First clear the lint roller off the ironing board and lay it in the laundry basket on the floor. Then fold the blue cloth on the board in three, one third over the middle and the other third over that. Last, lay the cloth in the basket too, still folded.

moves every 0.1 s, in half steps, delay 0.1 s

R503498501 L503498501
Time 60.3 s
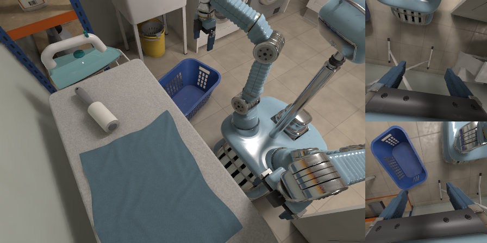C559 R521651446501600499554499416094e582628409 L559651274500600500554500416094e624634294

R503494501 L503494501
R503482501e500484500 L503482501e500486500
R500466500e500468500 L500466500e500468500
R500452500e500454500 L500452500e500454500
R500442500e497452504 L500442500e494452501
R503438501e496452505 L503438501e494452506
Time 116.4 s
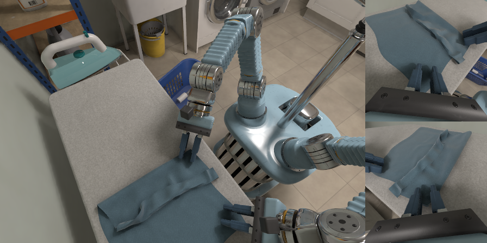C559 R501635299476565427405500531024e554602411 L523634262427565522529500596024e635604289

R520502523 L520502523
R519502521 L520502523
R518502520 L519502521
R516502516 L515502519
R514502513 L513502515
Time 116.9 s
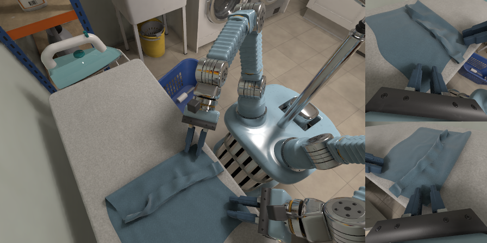C559 R505635304476565427405500531024e557602416 L528634266427565522529500596024e640604292

R509502509 L509502511
R506500506 L504500507
R502488503 L502490503
R501472502502500499505 L501476502
R494456494498500501500 L502460503500506500500
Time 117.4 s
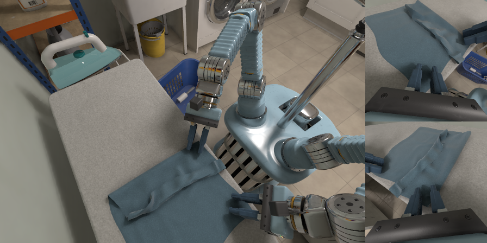C559 R506633305476565428405500531029e557602416 L528633267428566522529500596024e641603292

R484450484497502502500 L502456508501512502500
R466446468492506502500 L499454519501520502500
R454444455490508503503 L493456529502524503500
R440460442489510504500 L488470541501526502500
R432480432489510504500 L485488552501528502500
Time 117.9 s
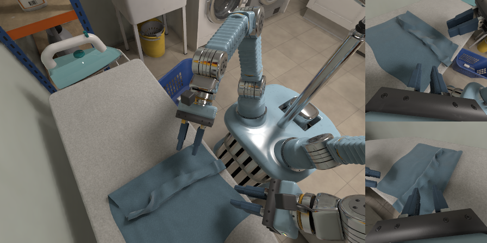C559 R497621296472561426406500535032e553603406 L527623272432564534544500590024e636604290

R429494430489510504500 L482498563500526500500
R431494431490510503500 L479498569500524500500
R444494444491508505500 L481496561500518500500
R460494461493506504505 L486496545500512500500
R479494482 L493496525
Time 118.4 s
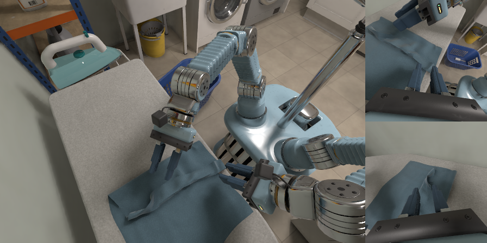C559 R482620281465555424409500542037e545608389 L523623286439565545559499581024e631604290

R493496495498502501497
L501498502501502502500
hold
L501498502500500500500
hold
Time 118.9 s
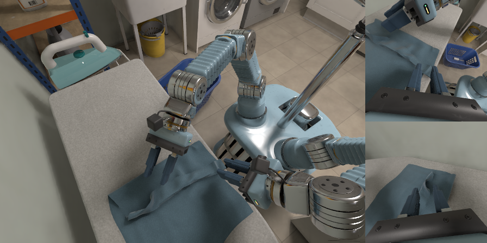C559 R481620280464554424409500542034e545609388 L523623287439564547560499580024e631604290

hold
hold
R499500489498496497504 L499502507500504500500
R495506475498494492500 L494510515500508500504
R491518459495490487500 L488518520500512500500
R490526453494488485500 L485522522500514500500
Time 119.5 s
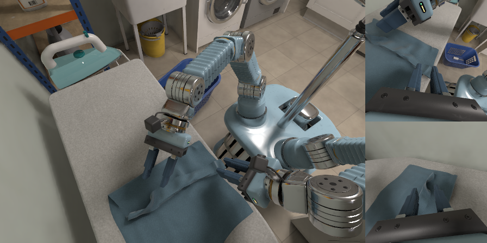C559 R480621277468555423408503540038e541612384 L522625289441564548563499578028e629605289

R485536453494488485500 L484526525500516500500
R485540458495492487500 L484526525500516500500
R487536468497494490500 L489520522500514500500
R493524479497496495503 L494514517500510500500
R495510491 L497504511500506500503
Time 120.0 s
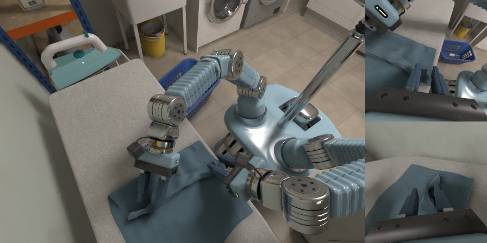C559 R476631267480555419407515532038e533620375 L518631294447564555572499570028e624606288

R499500498499500498497
L501498502500500500497
R501498502500500500500
hold
hold
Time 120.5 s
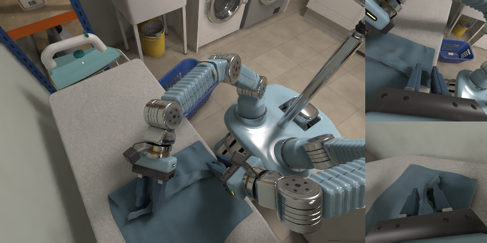C559 R475632266481554418407516532035e533621374 L518632295448564556573499568026e624606288

hold
R502500495 L499502503
R500504488 L498506505
R500506488 L500508504
R500504496 L502506503
L501502502
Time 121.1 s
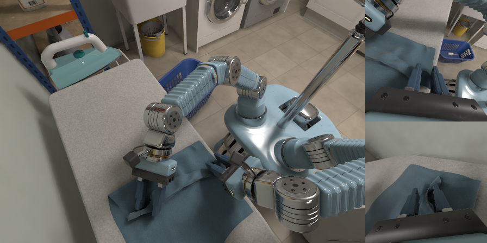C559 R475633264481554418407516532035e533622373 L518634295448564556573499568026e624606288

hold
hold
hold
R501500502 L501498502498500501494
L502498503498500501490
R495498507
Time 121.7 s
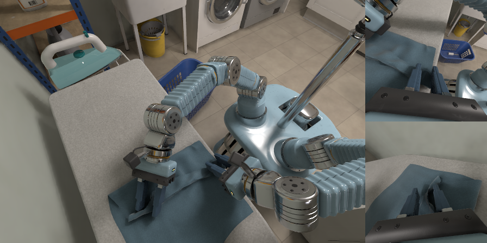C559 R475633264481554418407516532035e533622373 L517634295448564556573500569017e624606288

R488498511 L502498503500500500493
R482498512
R480498513498500501500 L502498503500500500497
R476498514
R472498516496500500500 L502498503
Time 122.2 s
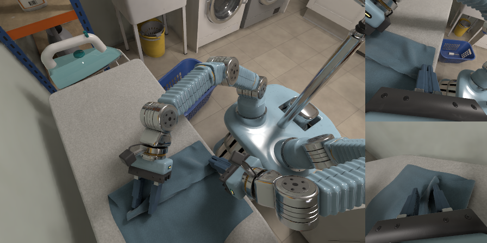C559 R472633266481554418407516532035e531623374 L518634296448564556573500569002e625606288

R472498511
R471498509497502502500
R471498502499502503500
R472498500499502503500
R477498499
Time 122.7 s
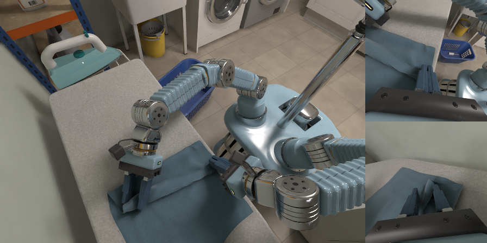C559 R464633268480552417407515532035e527628371 L518634296447564556573500569002e625606288

R481498499497500502500
hold
R497496502
R501496502
hold
hold
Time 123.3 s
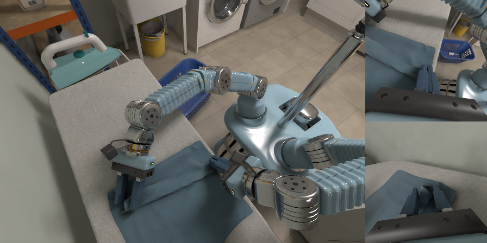C559 R461634267479551416406515532035e526630370 L518634296448564556573500569002e625606288

R499496503501504502505
R496498505500506504511
R495498507500508504500
R493498508500510504504
R494498506502510503500
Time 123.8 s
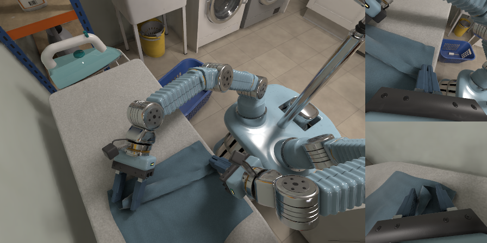C559 R460634268474550418408512537050e527627372 L518634296448564556573500569002e625606288

R494498506502510503506
R496498505502510503500
R496498505502510503500
hold
hold
